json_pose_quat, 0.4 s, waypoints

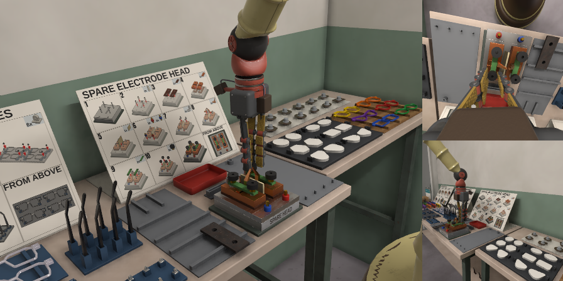R 624 79 925, -1 -1 -100, -61 79 0, 23. Base. Camera -192 401 1342, 89 -25 -38, -29 -96 -5
{"arm": {"position": [0.624, 0.079, 0.925], "rotation": [0.004, 0.322, -0.947, 0.002], "gripper": 0.023}, "base": [0.000, 0.000, 0.000]}

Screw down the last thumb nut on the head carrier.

{"arm": {"position": [0.625, 0.079, 0.925], "rotation": [0.001, 0.230, -0.973, 0.002], "gripper": 0.038}}
